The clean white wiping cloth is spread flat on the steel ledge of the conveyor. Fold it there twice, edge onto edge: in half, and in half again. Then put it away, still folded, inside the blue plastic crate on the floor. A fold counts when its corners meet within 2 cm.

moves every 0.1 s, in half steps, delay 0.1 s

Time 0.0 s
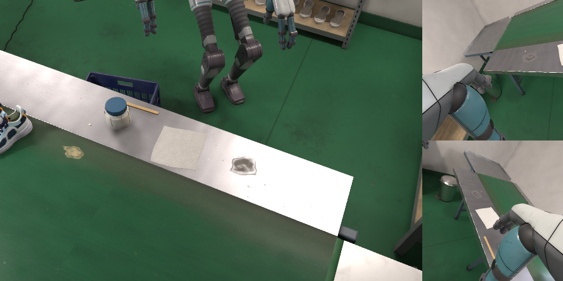C553 R455729554500600501536500407119t521486652i530630654m506630655e382751633 L567734546500600500463500593119t522514652i530370654m506370654e662696618

hold
Ri499500500m500498500
Ri497500500m500476498
Ri494500500m501446482
Ri493500499m502435454
Rm502454449
Rm502481465
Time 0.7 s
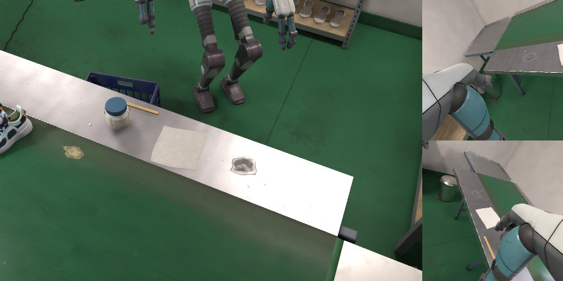C553 R454729554500600501536500407086t521486652i522626654m507559612e382751633 L567734546500600500463500593119t522514652i530370654m506370654e662696618

hold
Rm500498492
Ri499499500m500500494
R506502478500506500500t500503501i499496501m500500496
R515504446500514500500t500507501i500494500
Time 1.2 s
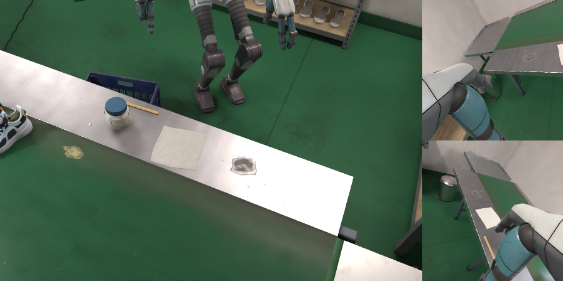C553 R455729553501600500536500407082t521486652i521623655m508554593e382751633 L567734546500600500463500593119t522514652i530370654m506370654e662696618

R526510415500522500500t500510501i500493499
R532516393498528501500t500510500i500492499
R535522383497530500500t500510500i500492499
R535530383497530500500t500510500i500491500
R535538383496528501500t500511500i500490500
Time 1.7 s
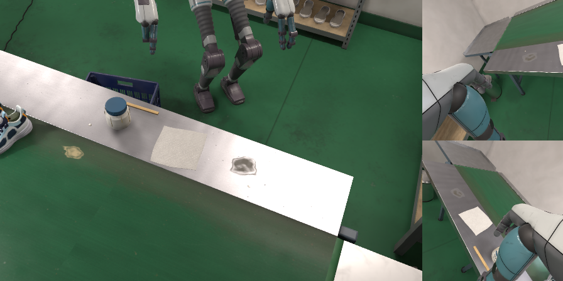C553 R463734525500600502510502401058t522503653i521608654m508554593e383723622 L567734546501600500463500593119t522514652i530370654m506370654e662696618

R535544383494526499500t500511500i500490500
R534550386494524499500t500511500i500489500
R534556389494522499500t500511500i501489500e552414436
R534562392496520498500t500510500i501489500e560432430
R530566394496518498500t500510500i500495500
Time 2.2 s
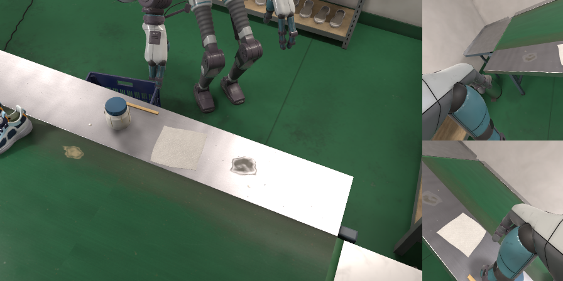C553 R471746497500600501490501400035t522519653i522593655m508554593e393699609 L567734546501600500463500593119t522514652i530370654m506370654e662696618

R530570397494514499500t500509500i500496500
R531574399496512501500t500500499i500497500
R530578400497510500500t501507498i502488498m500500497 L500500500
R529580403496506498500t500501500i500498500m500500501
R527582410496504498500t500502501m500500501
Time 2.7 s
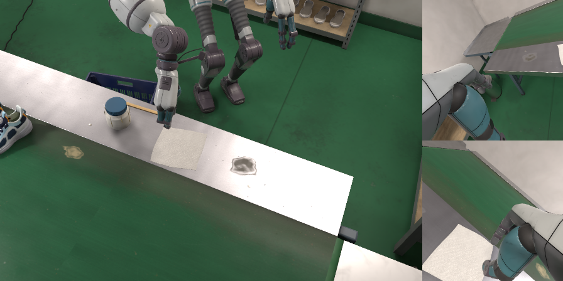C553 R479768467500600501478501402018t522529652i523582654m508554591e419687584 L567734546501600500463500593119t522514652i530370654m506370654e662696618

R524582419t499499501i499502501
R520572437t500509498i501491498m500500497
R515558456t500501500i500501500m500501500
R508536474t500500501m500500501
hold
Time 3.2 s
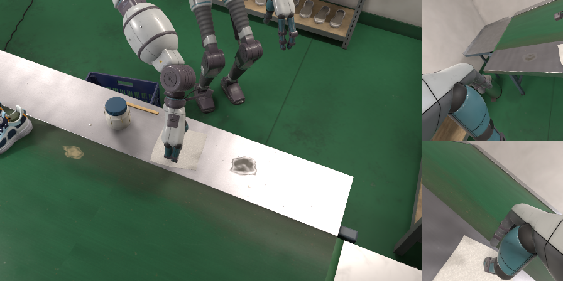C553 R483785452500600501477501403016t522532652i523582654m509555592e433692572 L567734546501600500463500593119t522514652i530370654m506370654e662696618

hold
hold
hold
R500502500
R496504498
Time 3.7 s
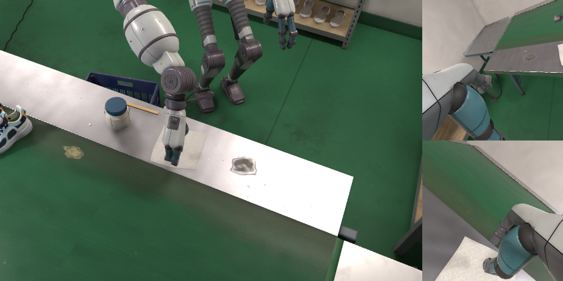C553 R483786451500600500477500403019t521530654i523586655m509554593e434693571 L567734546500600500463500593119t522514652i530370654m506370654e662696618

R484512495
R474518495
R482514496
hold
hold
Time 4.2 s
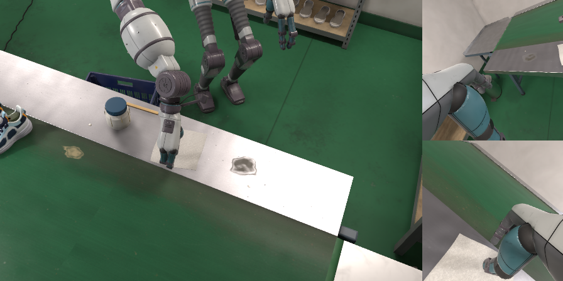C553 R479789450500600500477500403019t521530654i523586655m509554593e433695571 L567734546500600500463500593119t522514652i530370654m506370654e662696618

hold
R500502500
R498508501
R501512502e496510501
R501512502
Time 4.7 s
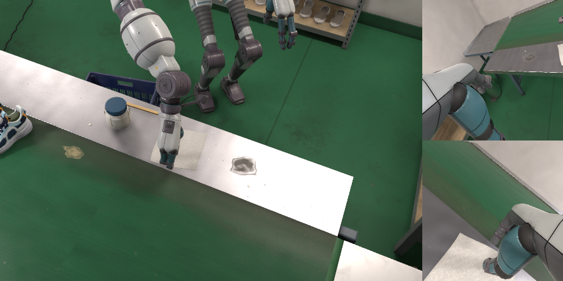C553 R480790451500600500477500403019t521530654i523586655m509554593e433696571 L567734546500600500463500593119t522514652i530370654m506370654e662696618

R500512500
R500510500
R500500500
R500500500
hold
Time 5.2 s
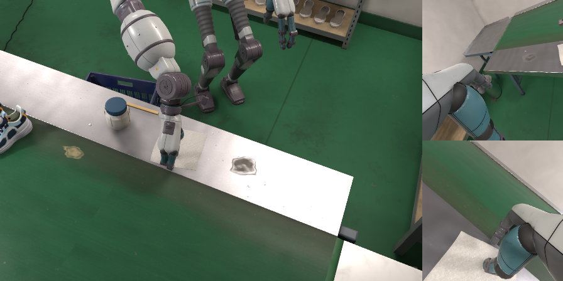C553 R480791451500600500477500403019t521531654i523586655m509554593e433696571 L567734546500600500463500593119t522514652i530370654m506370654e662696618

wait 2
Rt500500499
hold
R500504500
R500510500
R500510500
Ri500499500
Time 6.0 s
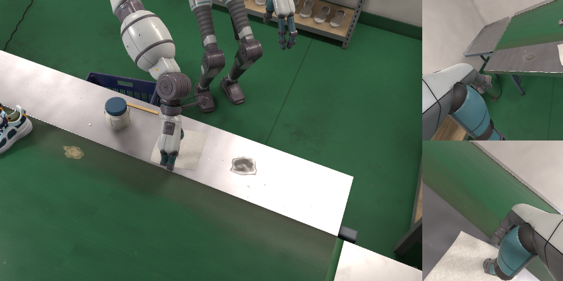C553 R480791451500600499477499403019t521531653i523586655m509554593e433696571 L567733546500600500463500593119t522514652i530370654m506370654e662696618

Rt500503500i500495499m500500498
Rt501507499i501492498m500499496
R500510500i501493499
Rt501508499i501494499m500500496
Rt502515497i502488497m500500496
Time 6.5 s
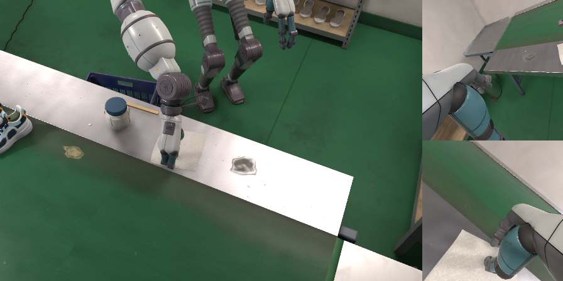C553 R480791451500600500477500403009t522537652i524578653m509554589e433697571 L567734546500600500463500593119t522514652i530370654m506370654e662696618

R499510498498500501500t502519495i503482495m500500496
Rt501516495i502485495m500500496
Rt500509498i501492498m500500496
Rt500504499i501496499m500500496
Rt500501501i500499501m500500496
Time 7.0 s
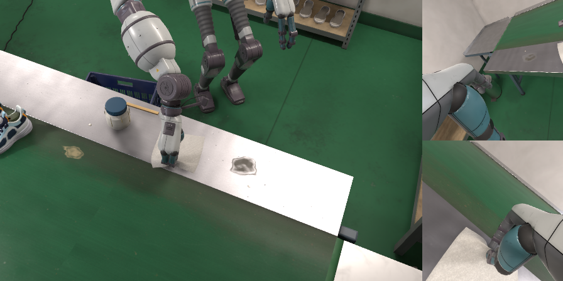C553 R480792451500600499477499403000t523548650i525568651m509554583e433697571 L567734546500600500463500593119t522514652i530370654m506370654e662696618

Rt499498501i499501501m500501497
Rt500504499i501496499m500502499
Rt501513496i502487496
Rt501515495i502485495
Ri502485494
Rt501517494i503484494m500500499
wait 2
R499488506t501514495i502487495
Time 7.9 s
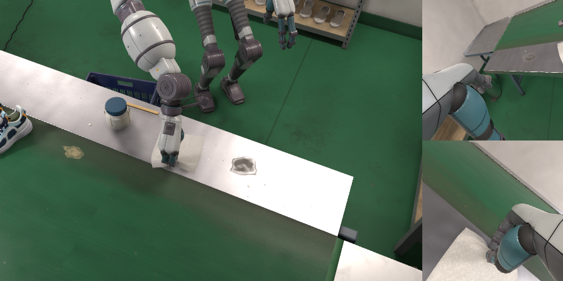C553 R480792450500600499477499403000t523549651i525567653m509556579e433697571 L567734546500600500463500593119t522514652i530370654m506370654e662696618

R501468512501502502500t500511496i501489496
R503450518500514500500t500510497i501491497
R506448528502522499500t500508498i501492498
R509454541503518500500t500508498i501493498
R510466550503512500500
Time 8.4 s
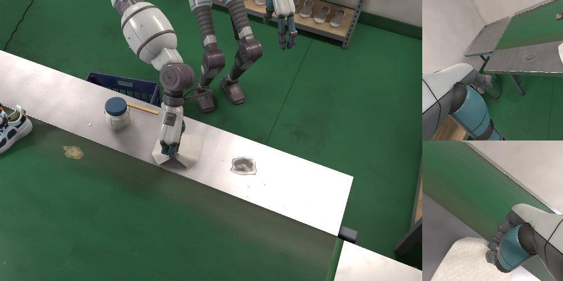C553 R481781456500600499467499406000t523548652i525568653m509556579e430690575 L567734546500600500463500593119t522514652i530370654m506370654e662696618

R511484554507506500500t500508498
R511500554513502498500
R512518546518500494500t500507498
R509534536520498493500i501493498
R505544524
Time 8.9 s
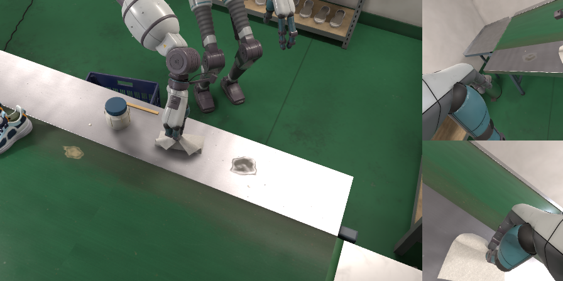C553 R484780469502600507464507407000t522548652i525568653m509556579e426688578 L567734546500600500463500593119t522514652i530370654m506370654e662696618

R502544513506500498500
R500528507
hold
hold
hold
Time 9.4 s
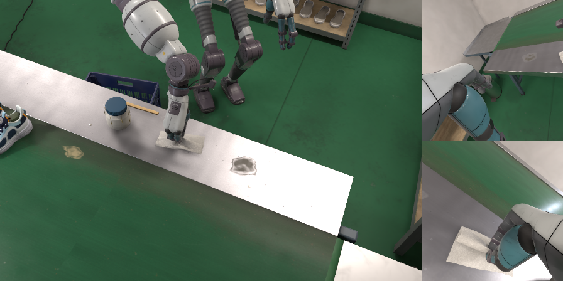C553 R485788473504599513464514408000t522548652i525568654m509556579e426691577 L567734546500600500463500593119t522514652i530370654m506370654e662696618

hold
hold
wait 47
Rt500502499i500498499m500500502
Rt500491501i499509501m500499509
Rt500484501i498517501m500499507
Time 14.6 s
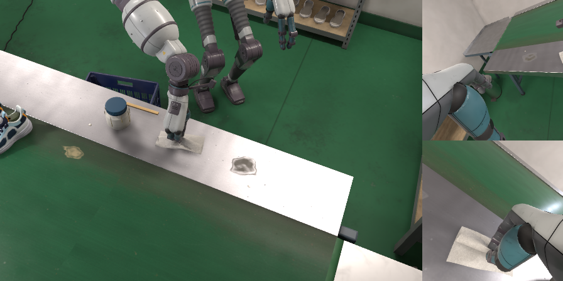C553 R485788473504599513464514408000t522547652i525569654m509555582e426691577 L567734546500600500463500593119t522514652i530370654m506370654e662696618

Rt500484501i498516501m500499510
hold
Rm500499504
Rm500501502
hold
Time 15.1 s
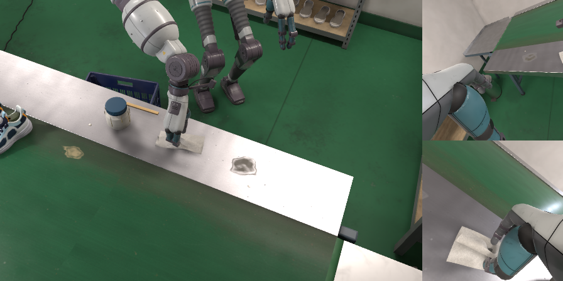C553 R485788473504599513464514408019t522531653i523585655m509554592e426691577 L567734546500600500463500593119t522514652i530370654m506370654e662696618

hold
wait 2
R505502516
R511504534497500500500
R512502546
R511500552
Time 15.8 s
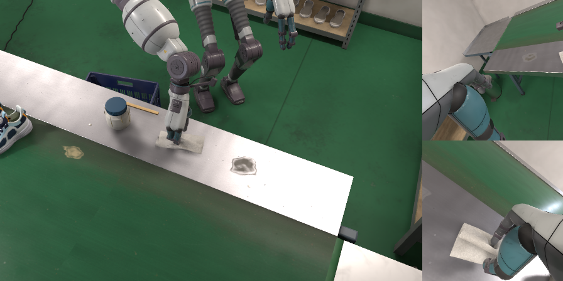C553 R486788477505599511464512407019t522531653i523585655m509555593e423690580 L567734546500600500463500593119t522514652i530370654m506370654e662696618

R511502552e476502518
R509500546e476504518
R503500528e489502508
R502500509e497500502
Re500500500
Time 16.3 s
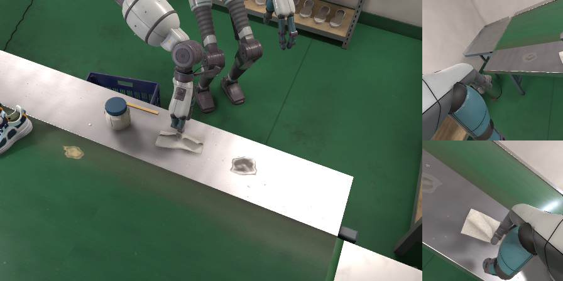C553 R489788488505599511464512407019t522531653i523585655m509555593e418691583 L567734546500600500463500593119t522514652i530370654m506370654e662696618

R502502499
R502500499
hold
hold
hold
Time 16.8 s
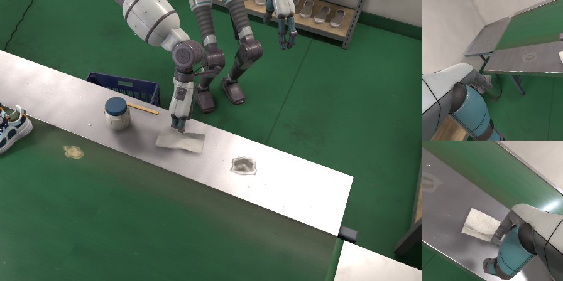C553 R489788488505599512464512407019t522531653i523585655m509555593e418691583 L567734546500600500463500593119t522514652i530370654m506370654e662696618

hold
R502488509
R505474516503500500500
R502466513
R502468506
R500480500
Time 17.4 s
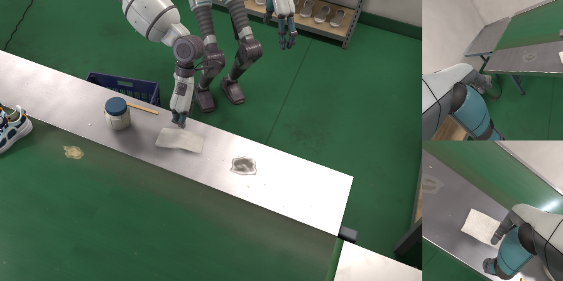C553 R489783491505599512464513408019t522531653i523585655m509555593e417689585 L567734546500600500463500593119t522514652i530370654m506370654e662696618

hold
R500500500
hold
R500500500500498500500
R500500500497482500500
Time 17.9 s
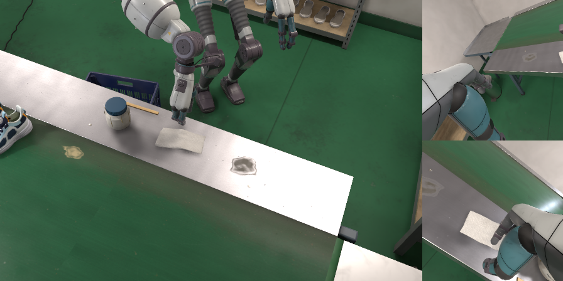C553 R489781491505599513464514408019t522531653i523585655m509555593e417688585 L567734546500600500463500593119t522514652i530370654m506370654e662696618

R500500500496466498500
R500500500496452498500
R500498497495444496500
R502498496495440496500
R504498495495438496500e470530520
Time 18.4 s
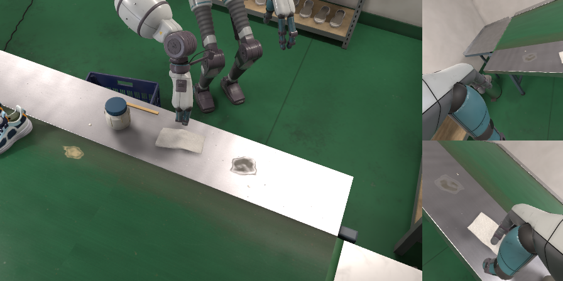C553 R490781490501599511503510401019t522531653i523585655m509555593e409693590 L567734546500600500463500593119t522514652i530370654m506370654e662696618

R504500492495438496500
R504500492495440494500
R507498490495438494500
R506500488495438496500
R508500484495440496500
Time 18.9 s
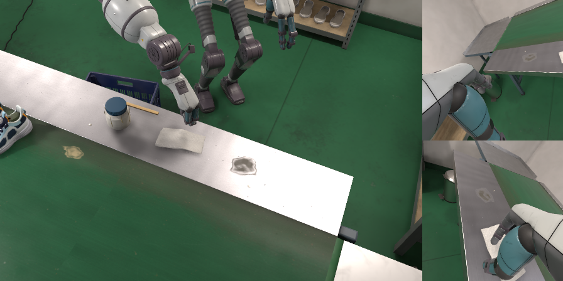C553 R491781488499600506558505419019t522531653i523585655m509555593e407699591 L567734546500600500463500593119t522514652i530370654m506370654e662696618

R513502480496442495500
R516502475496440495500
R520502467496440495500
R531504451496448495500
R540508440498458497500
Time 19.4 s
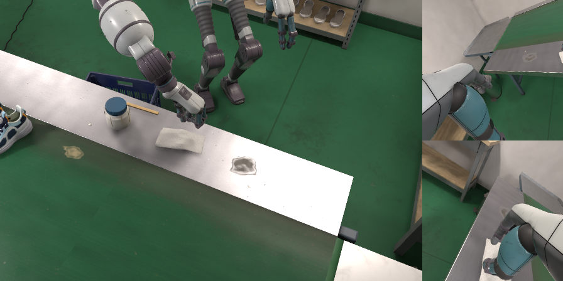C553 R494781482500600501591501458019t522531653i523585655m509555593e414704583 L567734546501600500463500593119t522514652i530370654m506370654e662696618

R534524449497476500500
R521540469498492501500
R506530488
R500510497 L498498501
hold
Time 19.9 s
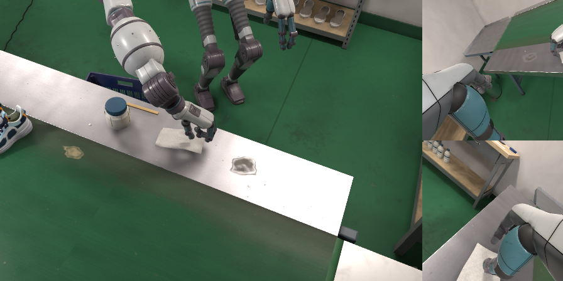C553 R501787471501600500597499477019t522531653i523585655m509555593e428709571 L567734546500600500463500593119t522514652i530370654m506370654e662696618

hold
R500500500
R499504498
R498508497
R495510496
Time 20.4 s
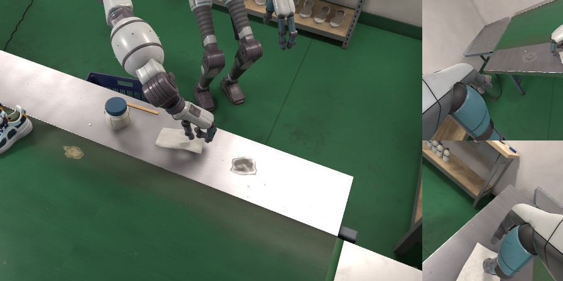C553 R501787471501600500597499477019t522531653i523585655m509555593e428709571 L567734546500600500463500593119t522514652i530370654m506370654e662696618

R495510496
R498510497
R499510498
R500512500
R500512500
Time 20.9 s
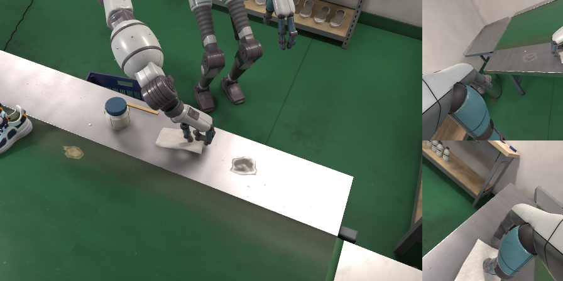C553 R500790470501600500597499477019t522531653i523585655m509555593e429710571 L567734546500600500463500593119t522514652i530370654m506370654e662696618

R500510500
R500500500
hold
hold
hold
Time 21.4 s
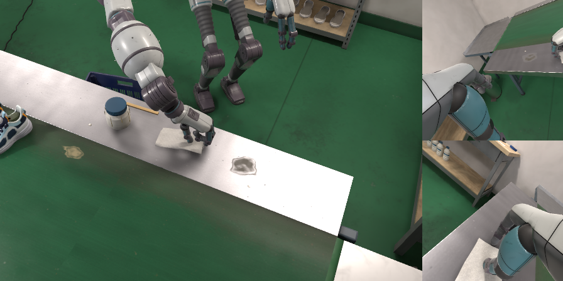C553 R500791470501600500597499477019t522531653i523585655m509555593e429711571 L567734546500600500463500593119t522514652i530370654m506370654e662696618

hold
hold
R500508500
R500512500
R500512500t499499501
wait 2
